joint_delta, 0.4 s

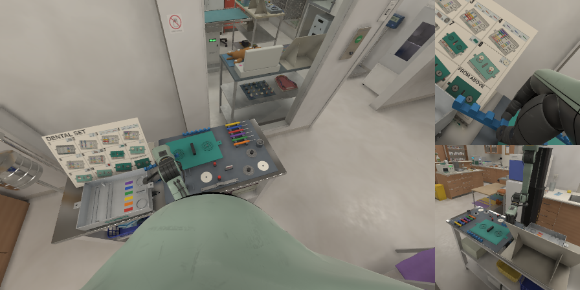R joints -25 -4 119 -1 -62 8, 543 237 962, 23 18 -96, 91 30 28, 1, tips 20 42 148, 22 70 150, 8 54 76, -13 51 67. Torso joints 730. Base. Camera 102 -8 1699, 57 -6 -82, -11 -99 0

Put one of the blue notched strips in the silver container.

R489515481650490336499t502513496i502488496m500499500r500499500
